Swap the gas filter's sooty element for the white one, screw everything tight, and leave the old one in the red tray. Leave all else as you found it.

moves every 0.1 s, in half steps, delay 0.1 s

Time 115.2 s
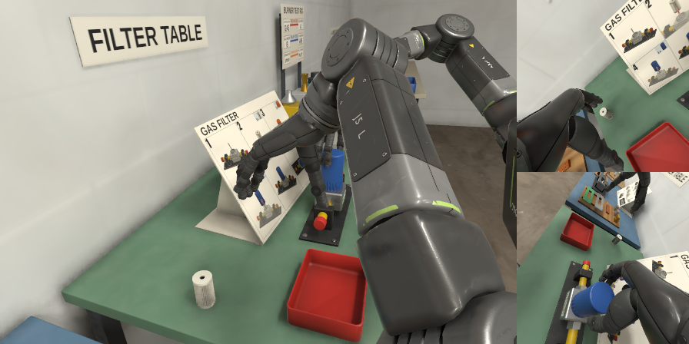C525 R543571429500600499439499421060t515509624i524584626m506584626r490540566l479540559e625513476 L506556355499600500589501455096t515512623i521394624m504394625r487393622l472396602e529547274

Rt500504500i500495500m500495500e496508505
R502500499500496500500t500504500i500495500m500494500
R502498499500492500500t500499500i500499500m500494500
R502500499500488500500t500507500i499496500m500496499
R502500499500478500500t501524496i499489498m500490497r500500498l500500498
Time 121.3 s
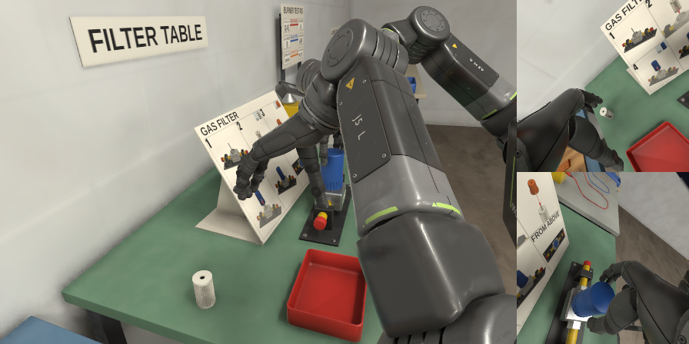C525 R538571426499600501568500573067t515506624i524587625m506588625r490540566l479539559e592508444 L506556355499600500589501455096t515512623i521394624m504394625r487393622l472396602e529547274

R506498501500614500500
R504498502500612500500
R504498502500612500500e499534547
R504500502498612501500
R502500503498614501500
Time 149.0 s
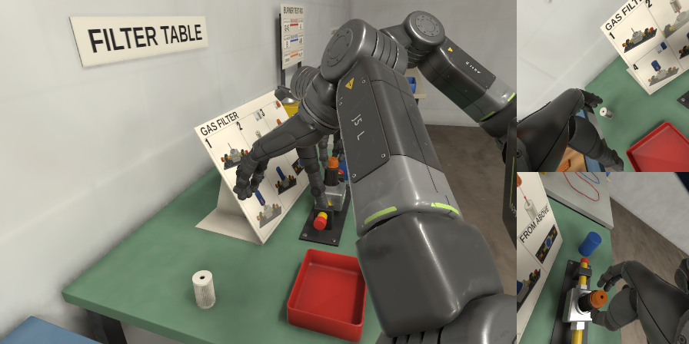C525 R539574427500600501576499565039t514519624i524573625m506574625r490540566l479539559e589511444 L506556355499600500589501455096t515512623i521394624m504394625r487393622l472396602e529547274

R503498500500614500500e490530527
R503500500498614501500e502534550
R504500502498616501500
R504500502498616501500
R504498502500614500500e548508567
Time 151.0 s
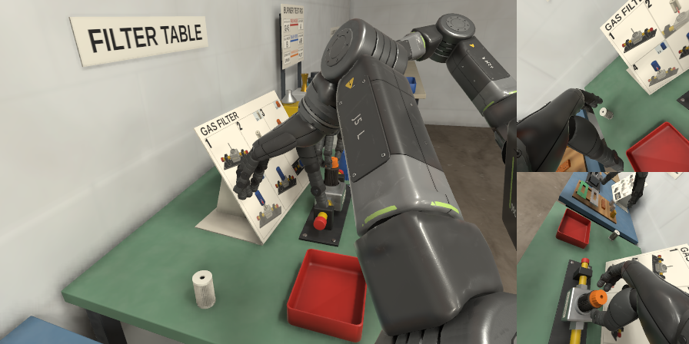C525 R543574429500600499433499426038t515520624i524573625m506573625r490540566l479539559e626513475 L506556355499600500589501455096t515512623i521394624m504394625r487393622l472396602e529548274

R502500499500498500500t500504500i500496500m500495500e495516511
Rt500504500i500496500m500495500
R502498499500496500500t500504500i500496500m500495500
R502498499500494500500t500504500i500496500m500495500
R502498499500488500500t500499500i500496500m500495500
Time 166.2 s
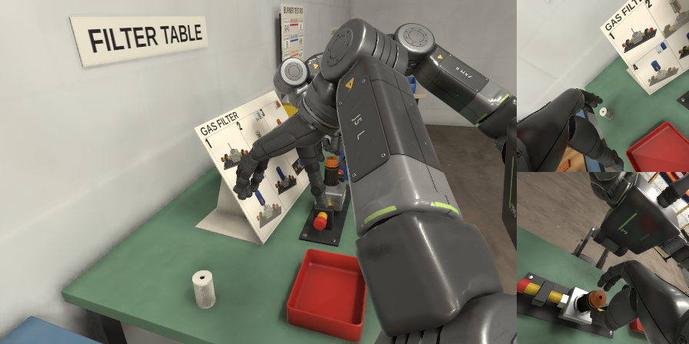C525 R540573429501600501581499441040t515520624i523574626m506574626r490540566l479539560e591516454 L506556355499600500589501455096t515512623i521394624m504394625r487393622l472396602e529547274

R503498500498616501500e576518586
R504498502500616503500e588506575
R504498502500616503500e595500565
R506498501500614503500e594500553
R504498499500614503500e591484531
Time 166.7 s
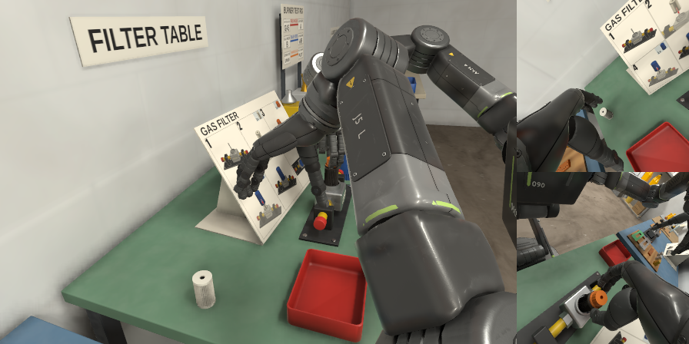C525 R542574430502600500492500400040t515520624i523574626m506574626r490540566l479539560e610518473 L506556355499600500589501455096t515512623i521394624m504394625r487393622l472396602e529547274

R503498498500612503500
R500496497500578503500
R502496496501536504500
hold
hold
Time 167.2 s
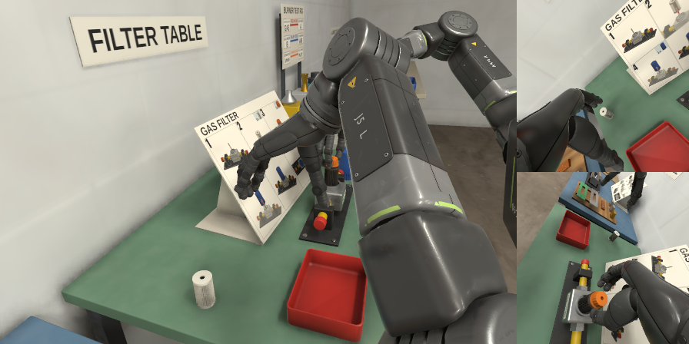C525 R543573428500600498433499426040t515520624i523574626m506574626r490540566l479539560e626511474 L506556355499600500589501455096t515512623i521394624m504394625r487393622l472396602e529547274

hold
Rt500505500i500495500m500495500e498506504
R504496499i500494500m500494500
R503496500502498499500t500505500i500494500m500494500e495514511
Rt500504500i500494500m500494500e494516512
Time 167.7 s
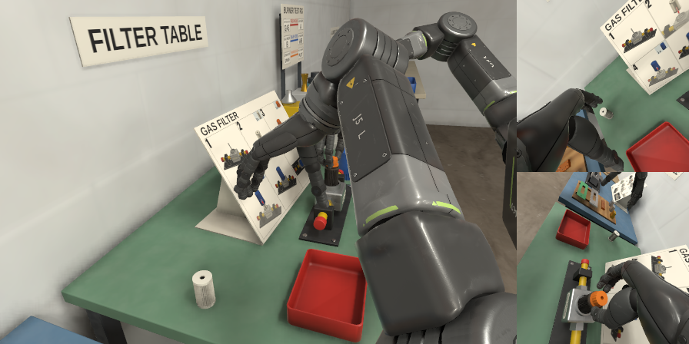C525 R543573428500600499433499426031t515524624i523569626m506570626r490540566l479539560e626512475 L506556355499600500589501455096t515512623i521394624m504394625r487393622l472396602e529548274

R501498502500496500500t500504500i500494500m500494500
Rt500504500i500494500m500494500
R502498499500494500500t500504500i500494500m500494500e494516509
R503498498500490500500t500503499i500497499m500498499e489524513
R503500500500478500500t500510497i499495498m500495497r500500498l500500498
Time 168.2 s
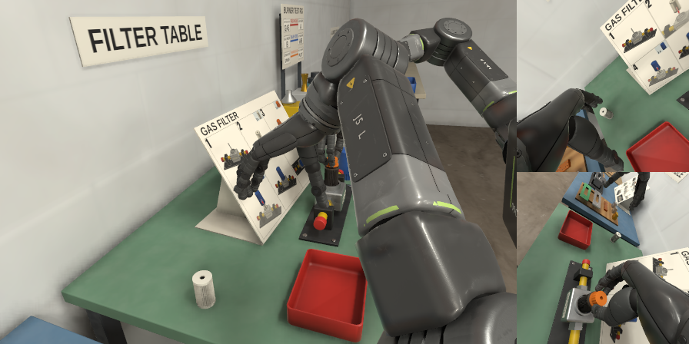C525 R543573428500600499436500423021t515527625i524562626m506563626r490540566l479539560e625515477 L506556355499600500589501455096t515512623i521394624m504394625r487393622l472396602e529547274

R503498500500460500500t501517495i499493497m500493496r500500497l501500497
R501498502500430500500t501517495i499492497m499492496
R500498500500402500500t501517495i499490497m499491497r500500497l501501497
R500498500500388500500r500500497
R502498499500384500500i498490497l500500498
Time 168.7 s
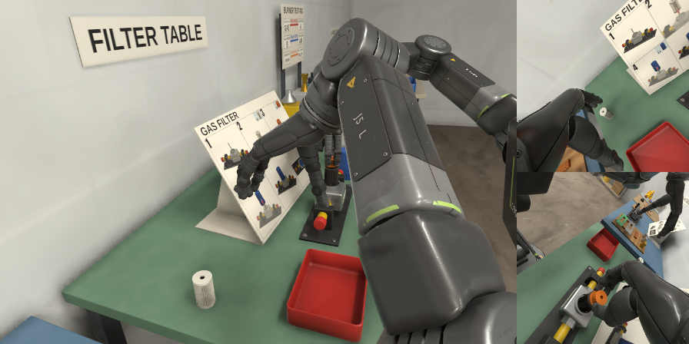C525 R542573430501600500487500401019t516529624i524562625m506563625r491540562l479539556e615524479 L506556355499600500589501455096t515512623i521394624m504394625r487393622l472396602e529547274

R503498500500384500500r500500497l500500498e404512445
R503498500500382500500
R502498499502382499500t499516495r499501497l500501498
R502498499502384499500e428502431
R502498499502392499500e451466422
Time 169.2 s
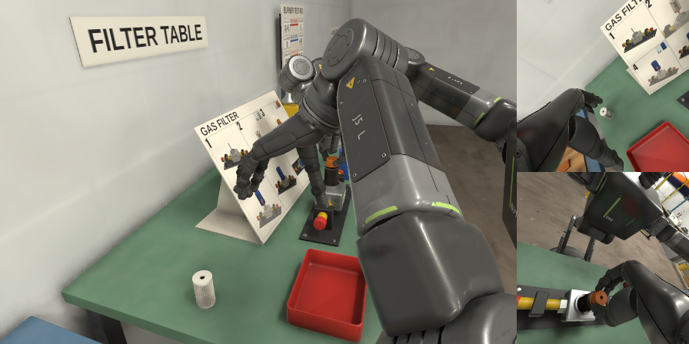C525 R540573430501600499584499445018t516529624i524562626m506562625r490541558l479540553e590529464 L506556355499600500589501455096t515512623i521394624m504394625r487393622l472396602e529547274

R503498498503402500500r500501499l500501498e476428411
R503498498503402500500e489418405
R502496499503394500500e496434419
R502496499503386500500r500501499
R503498500501384502500e513470481
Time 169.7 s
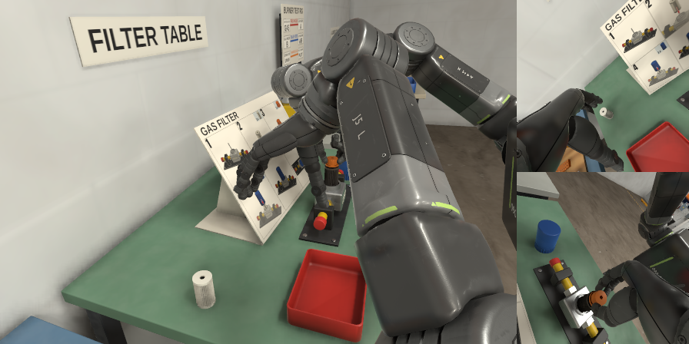C525 R539573428501600500597499523018t517529624i524562626m506562625r490541557l478541551e587516447 L506556355499600500589501455096t515512623i521394624m504394625r487393622l472396602e529547274

R503496500501382502500
R502496499501382502500
R502496499501382502500e536480526
R502496499500382503500
R502496499500382503500
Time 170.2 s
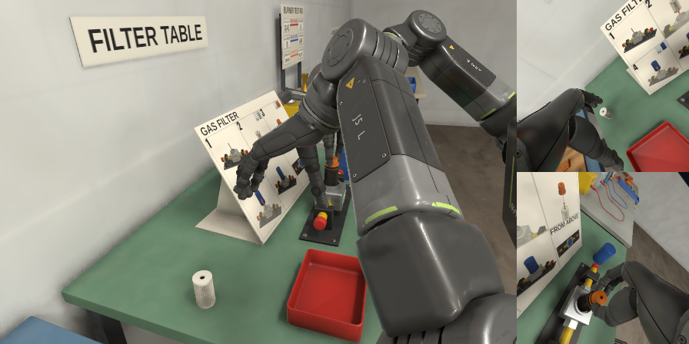C525 R539573426500600500531499595018t516529624i524563626m506562626r490542556l478541551e592510448 L506556355499600500589501455096t515512623i521394624m504394625r487393622l472396602e529547274

R502496499500384503500t498516496r500501499e559498561
R502496499500384503500
R502494499500382503500
R502494499500382503500e573538585
R502494499500382503500
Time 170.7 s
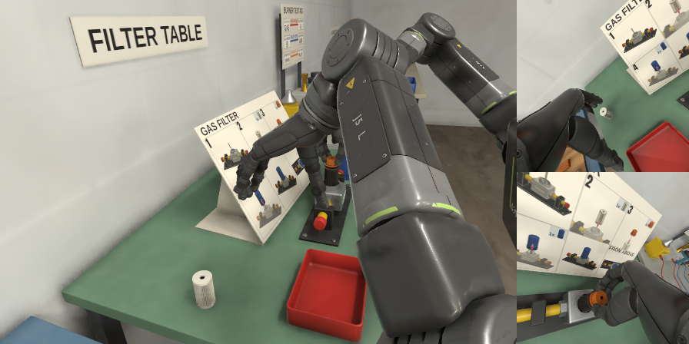C525 R542573425500600500428500569019t514529624i524562625m505563626r490543556l478541551e611513469 L506556355499600500589501455096t515512623i521394624m504394625r487393622l472396602e529548274

R503492500500384503500
R504492499498386501500e563564568
R504494499498390501500
R503494500498394501500
R503498500498406501500t502517495e506570533
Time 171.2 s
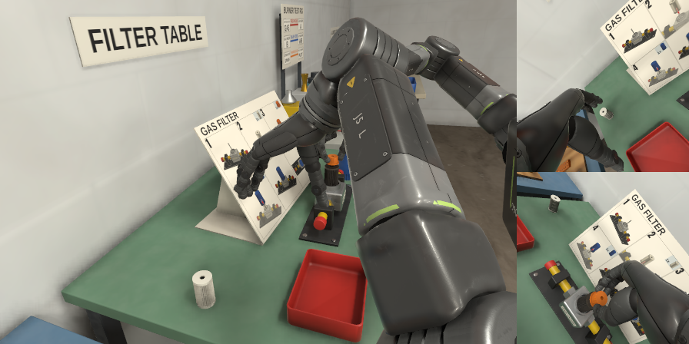C525 R543572427500600499402500479018t513529624i524562625m506563626r490543556l478541551e624529485 L506556355499600500589501455096t515512623i521394624m504394625r487393622l472396602e529547274

R502496499498442501500
R502498499498478501500
hold
hold
hold
